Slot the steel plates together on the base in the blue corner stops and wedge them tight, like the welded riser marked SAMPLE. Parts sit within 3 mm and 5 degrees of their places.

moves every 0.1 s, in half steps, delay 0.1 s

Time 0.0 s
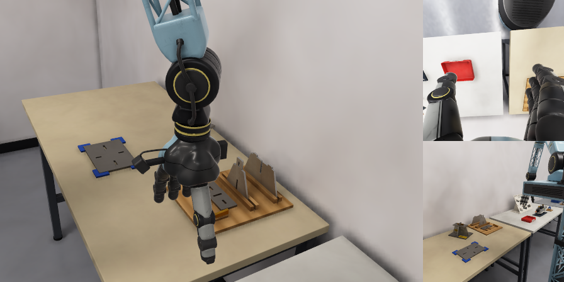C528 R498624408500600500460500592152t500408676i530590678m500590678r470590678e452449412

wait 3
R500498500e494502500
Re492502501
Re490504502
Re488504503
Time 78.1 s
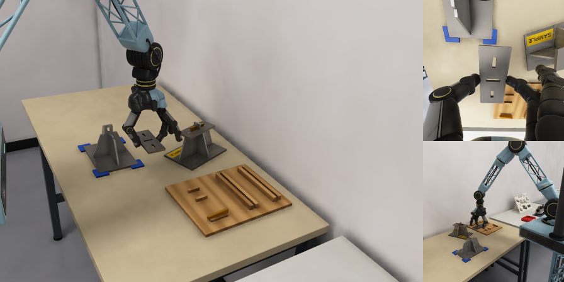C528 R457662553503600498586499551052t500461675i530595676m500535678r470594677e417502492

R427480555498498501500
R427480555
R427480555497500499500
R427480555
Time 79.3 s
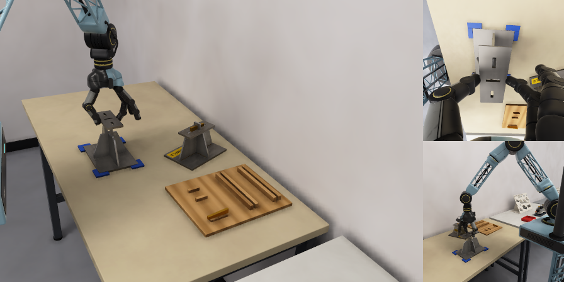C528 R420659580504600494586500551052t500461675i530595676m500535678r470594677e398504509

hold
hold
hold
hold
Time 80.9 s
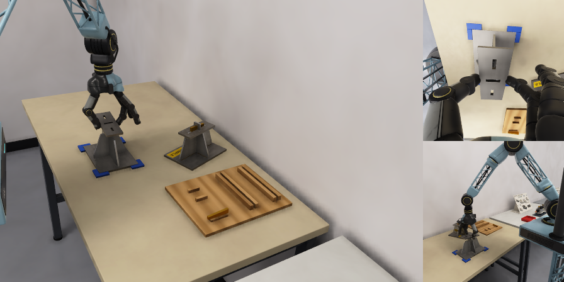C528 R419663580503600496585499552052t500461675i530595676m500535678r470594677e400505510

R501504497
R503502497
hold
hold
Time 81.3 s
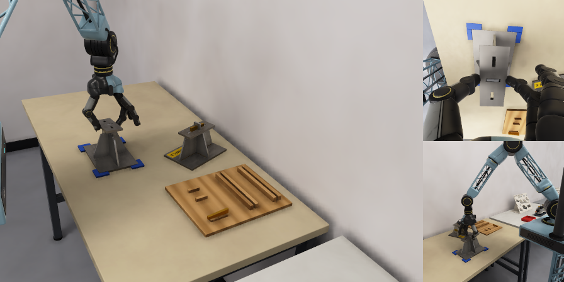C528 R419664579503600496585499552052t500460675i530595676m500535678r470594677e400506510

hold
hold
hold
hold
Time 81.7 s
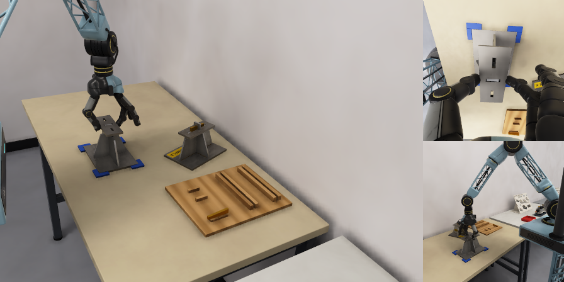C528 R419664579503600496585499552052t500460675i530595676m500535678r470594677e400506510

hold
hold
hold
R502508499505500502500
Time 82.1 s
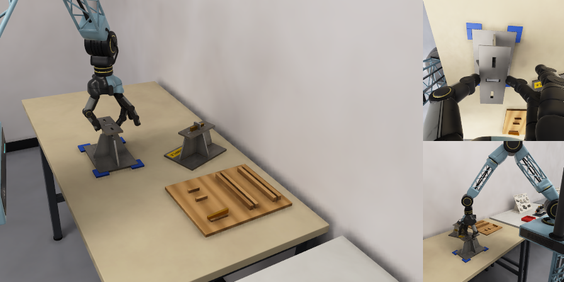C528 R419664579503600496585499552052t500460675i530595676m500535678r470594677e400506510

R501520497510500505500
R503520497509500505500
R503514497506500504500
R500512500
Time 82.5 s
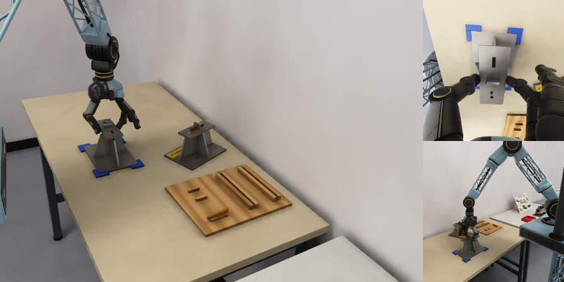C528 R420667579501600501585499552052t500460675i530595676m500535677r470594677e403507510

R500512500
R502508499
hold
hold
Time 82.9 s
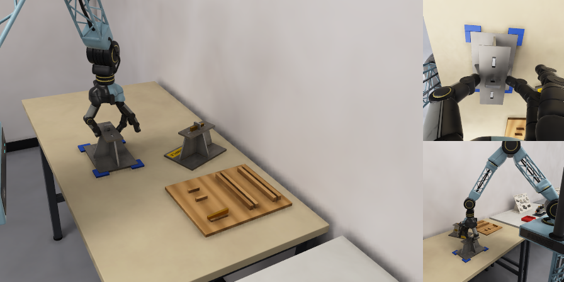C528 R420670579500600502585499552052t500460675i530595676m500535677r470594677e405508511

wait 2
R500500500t500511498m500485497
R500502500t500499500m500499500
Rm500501500
hold
Rt500500499
Rt500499500m500501500
Rt500495500i500502499m500505500r500502499
Rt500492500i500515492m500510500r500515492
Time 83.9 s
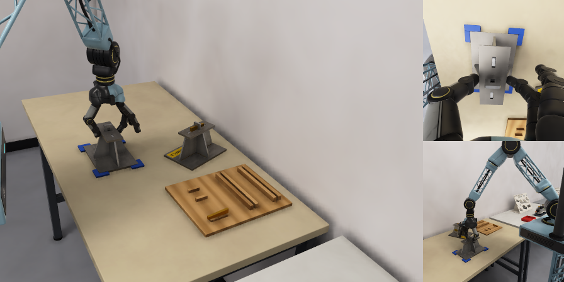C528 R420671579500600502585499552057t500458675i530595676m500537678r470594677e405508511

Ri500517491m500508500r500520489
R500496500t500497500i500516490m500504500r500522486
R500484500t500500501i500515489r500516489
R503472497t500502500i500514489m500498500r500512490
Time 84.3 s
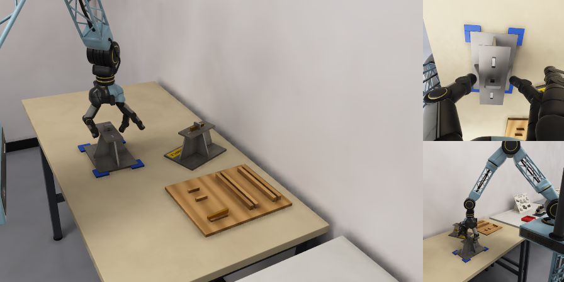C528 R420670579500600502585499552071t500451675i530611668m500545678r470613666e405508511

R511460489500496500500t500506500i500510492m500494500
R524458480500490500500t500509500m500491500r500503497
R549474461500478500500t500511500m500489500
R572496444499468498500t500512500m500489500
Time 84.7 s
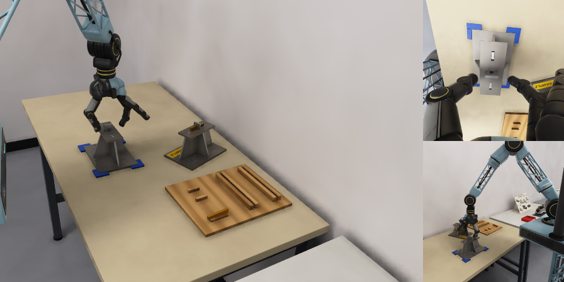C528 R422663577500600503584499555062t500456675i530624657m500541678r470624657e404504505

R582510436500464500500t500512500m500489500
R581514434500464500500t500512500m500489500
R580514434500466500500t500508500m500499500
R580514436499466498500t500505499i500498502m500492498r500498502e559508453
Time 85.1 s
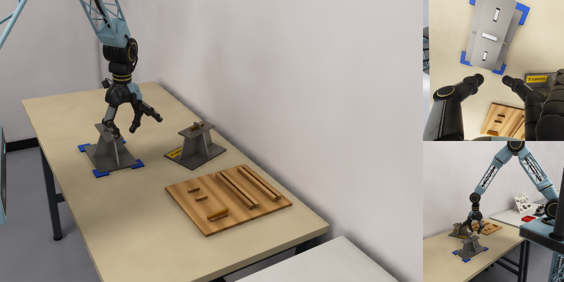C528 R439664565500600503567498574035t500469676i530625657m500527678r470624657e415503496

R580514436501464497500t500501500i500499500m500499500r500501500
R582516436502464499500t500503500m500496500
R581516434500466500500t500503499m500496499r500499500
R582514436499466498500t500511497i500499500m500484495r500496504
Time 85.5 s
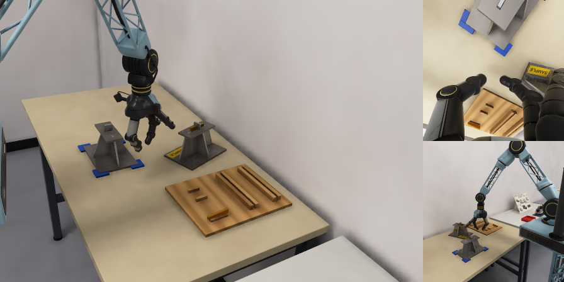C528 R456667551500600504544497590027t500473675i530621660m500524677r470625657e428505485

R580514436501464497500t500501501i500505495m500499501r500502498
R580514436502464499500t500503500i500505495m500496500r500503497
R582514436502466499500t500497502i500505496m500507503r500504497
R582514436502466499500i500505496
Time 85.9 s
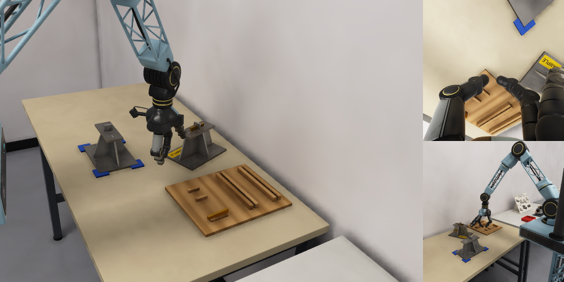C528 R474670538500600504519496598016t500478675i530618663m500517677r470623659e440509473

R580516436502464499500i500505496
R581516434500464500500i500505496
R582514436500466500500
R580514436502466499500
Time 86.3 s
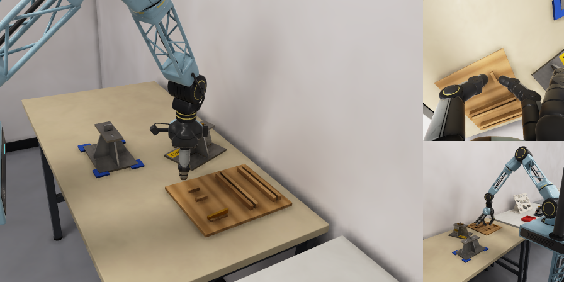C528 R492673524499600505492495600021t500477676i530623659m500521678r470624658e451515459

R580514436502464499500
R580516436502464499500
R578516437502466499500
R572514442502470499500e533544437
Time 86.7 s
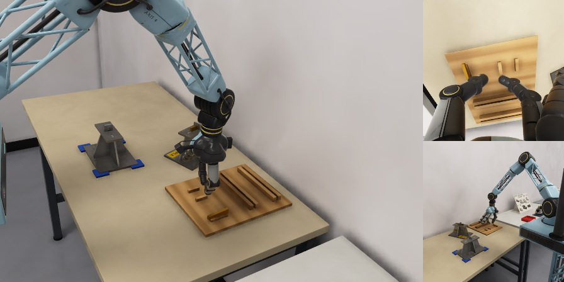C528 R509676510497600506466494594021t500477676i530625657m500521678r470624658e460524444

R557512454501476497500e526538451
R540512469501484497500e519528471
R520512486499492498500
R507510497500496500500
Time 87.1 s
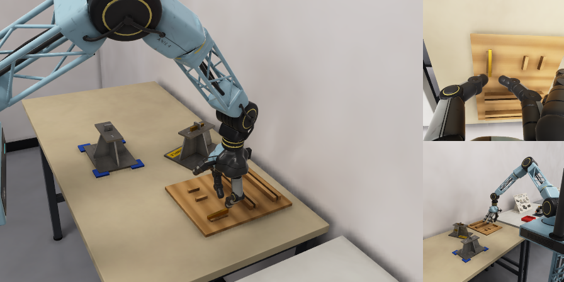C528 R522679500496600506449493586021t500477676i530625657m500521678r470624658e466532433

R502506499
hold
hold
hold
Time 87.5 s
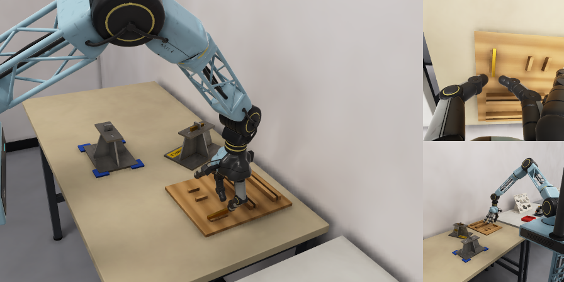C528 R523681500496600506447493585021t500477676i530625657m500521678r470624658e467533433

hold
hold
hold
R501512502
R501524502
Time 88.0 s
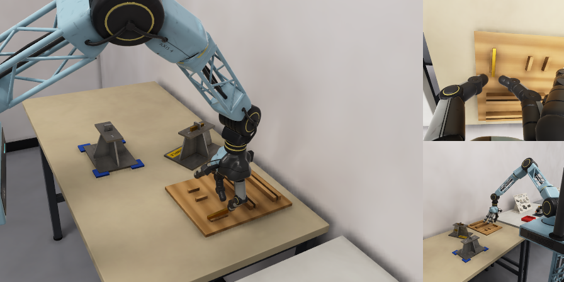C528 R523681500496600506447493585021t500477676i530625657m500521678r470624658e467533433

R501532502
R501528502t500502500m500498500
R500520500t500505500m500495500
Rt500505500
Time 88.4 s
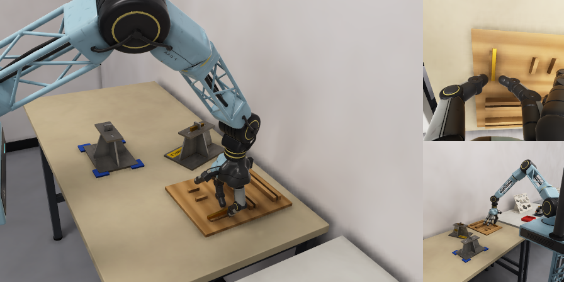C528 R523687500496600506447493585020t500477676i530625657m500520678r470624658e470537435

Rt500505500m500495500
Rt500505500m500495500
Rt500505500m500495500
Rt500505500m500495500
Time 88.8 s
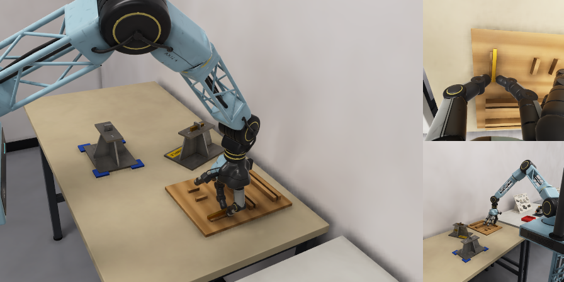C528 R523687500496600506447493585008t500483676i530625657m500514678r470624658e470537435

Rt500501500m500499500
Rt500507497i500497503m500489495r500499500
Rt500514493i500493506m500478489r500496504
Rt500519490i500493506m500471484r500492506
R500500500t500518491i500492506r500492506
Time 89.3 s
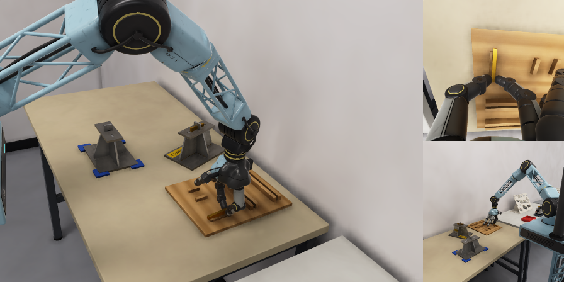C528 R523687500496600506447493585003t500486676i530622659m500512678r470620661e470537435

Ri500492506m500471485r500492506
Rt500518492i500492506r500492505
Ri500492505r500492505
Ri500492505r500492505
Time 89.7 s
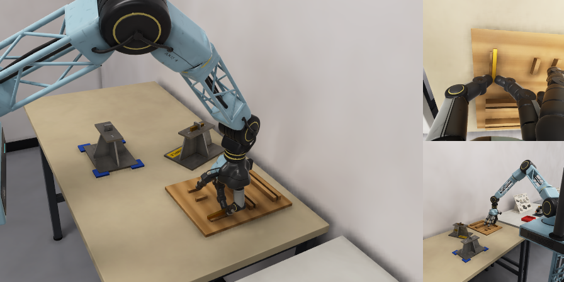C528 R523687500496600506447493585002t500487675i530612667m500511677r470611668e470537435

Ri500493504r500492505
R500496500i500492504
R498482501500502500500
R491468506500504500500i500494503
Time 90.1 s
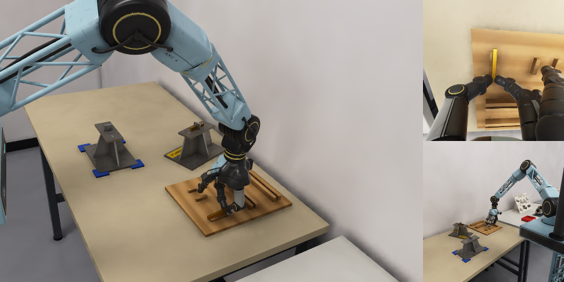C528 R523687500496600506447493585002t500487675i530603672m500511677r470601674e470537435

R468458521500516500500i500494503
R441456540500528500500
R424462553500534500500
R419474557498536501500
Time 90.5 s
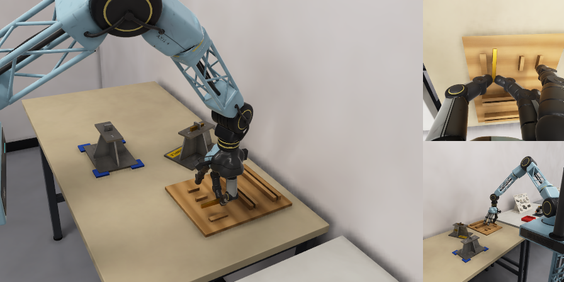C528 R517679504497600507457493590002t500487675i530596676m500511677r470600675e464529438

R419480556499538503500
R418480558501538502500
R417478556501538502500
R417480556501538502500
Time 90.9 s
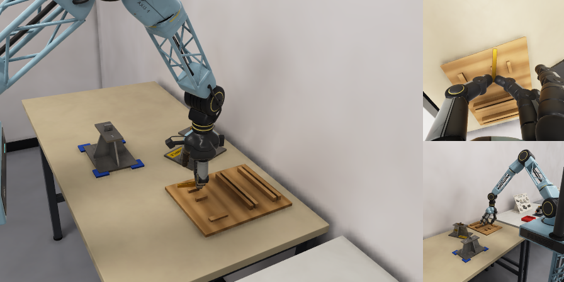C528 R499674517499600507484493599002t500487675i530595676m500511677r470600675e454518451

R419480556501538502500
R419478557500536500500
R418478558500536500500
R417480556501538502500
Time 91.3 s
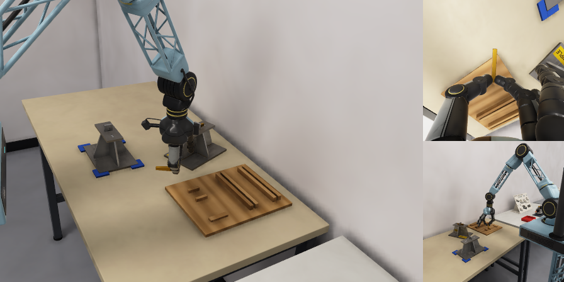C528 R481670529501600508513492599002t500487675i530595676m500511677r470600675e442509465

R419480556501538502500
R419480556501536502500
R418480558500536500500
R418480558500538500500e435480547
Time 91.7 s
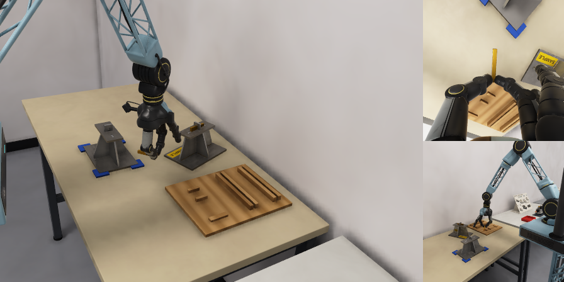C528 R463666541502600508540492591002t500487675i530595676m500511677r470600675e429503477

R418480558500538500500e436482545
R419480556500538500500e435484543
R419482556500538500500
R421486555501536502500
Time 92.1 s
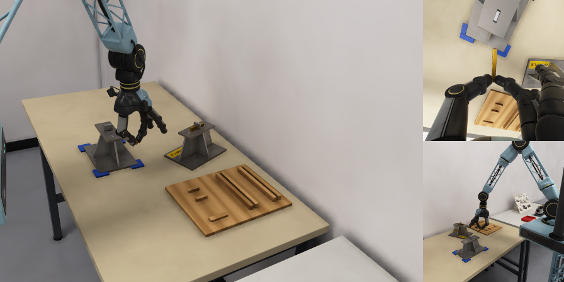C528 R446662553505600506564492576002t500487675i530595676m500511677r470600675e414499487

R436500545500528500500
R456514530500520500500
R476518516502510499500
R493512505
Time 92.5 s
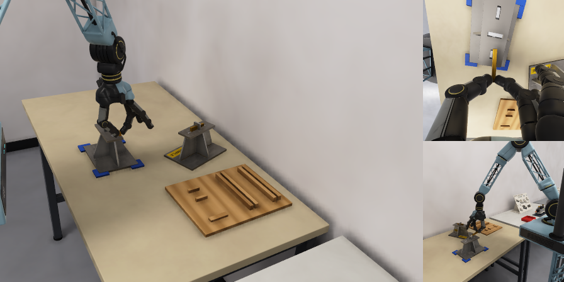C528 R432662562506600505580492560002t500487675i530595676m500511677r470600675e404498496

R500506500
R500502500501500502500
hold
hold
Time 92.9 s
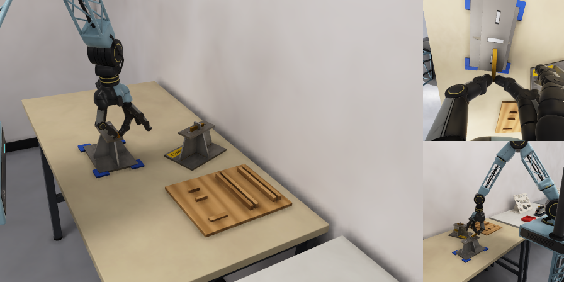C528 R431664563506600506580492559002t500487675i530595676m500511677r470600675e404499497

hold
hold
hold
R498504501
R495510504503502501500
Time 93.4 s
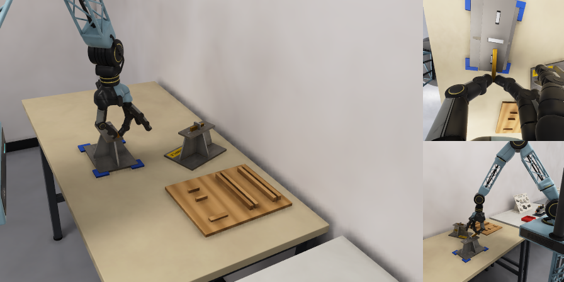C528 R431664563506600506580492559002t500487675i530595676m500511677r470600675e404499497

R494512507505500502500
R494512507505500502500
R494508507
R493504509
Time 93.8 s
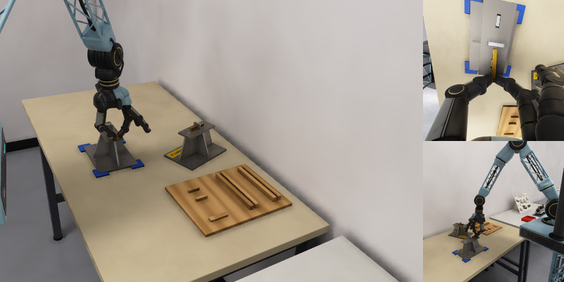C528 R429666564505600509581491558001t500487675i530595676m500512677r470600675e406500498

R497502508
R502502506
R506504504
R504504505
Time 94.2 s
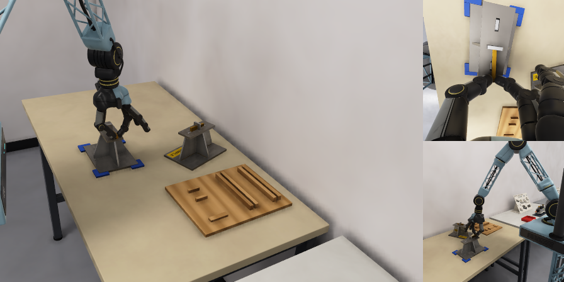C528 R429666566504600509581491558001t500487675i530595676m500511677r470600675e406501499

R495502504500506500500
R489502504500510500500
R488502503502508499500
hold
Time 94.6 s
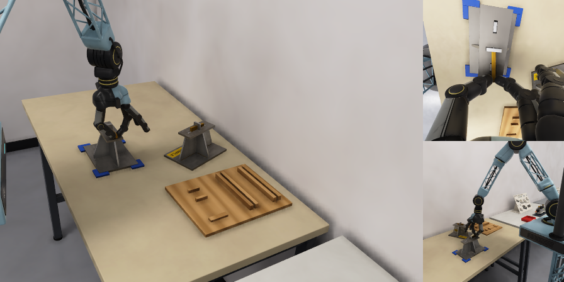C528 R428666566505600508583492555001t500487675i530595676m500512677r470600675e405501500

hold
hold
hold
R492504507497504503500
R485504517495508504500
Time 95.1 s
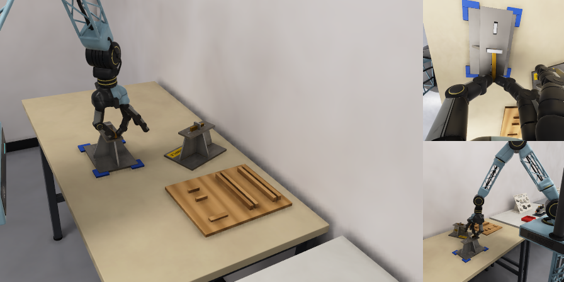C528 R428666566505600509584491554001t500487675i530595676m500512677r470600675e404501500

R482504526495506504500
R482504531497502503500
R486504525
R491502514
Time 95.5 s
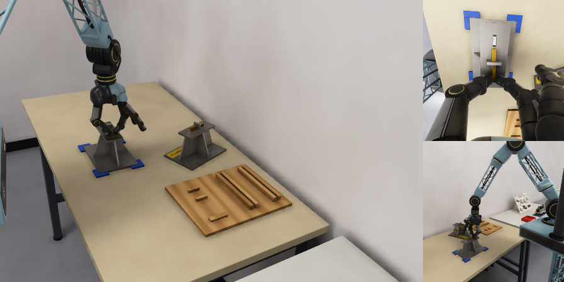C528 R424666572502600505586496551001t500487675i530595676m500512677r470600675e403503503

R494502507
R498502505
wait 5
R497500503t500509496m500484493
R497498503t500499500m500499500
Rm500501500
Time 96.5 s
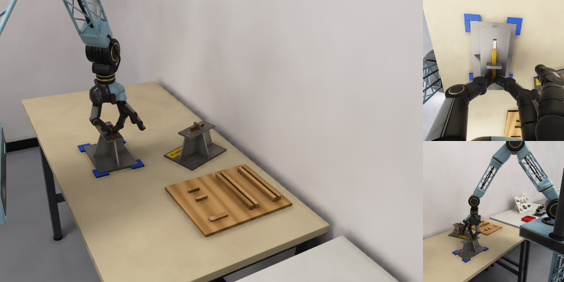C528 R423666572502600505586496551002t500487675i530595676m500512678r470600675e403503504

hold
Rt500500499m500500499
Rt500499499m500500499
Rt500495500i500502499m500504500r500502499
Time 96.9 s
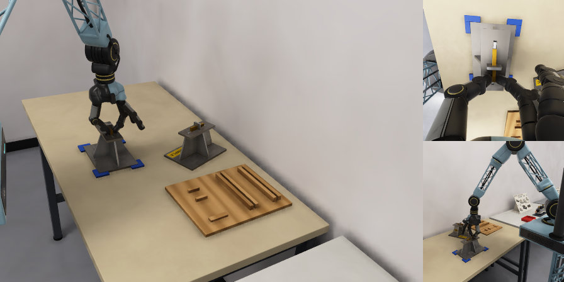C528 R423666573502600505586496551006t500485675i530595676m500514678r470600675e403503504

Rt500489501i500515492m500509500r500513492
Ri500520488m500509500r500518488
Ri500520487m500506500r500517488
Rt500496500i500516489r500511491
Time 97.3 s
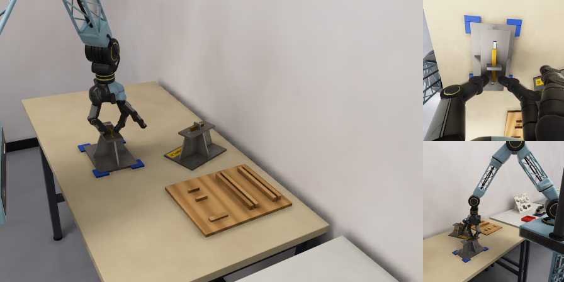C528 R423666573502600505586495551021t500477675i530607670m500521678r470610668e403503504

R500498500t500497500i500511492r500508493
R500488500i500506495
R500474500t500499500i500503498r500504497
R499450498t500501500
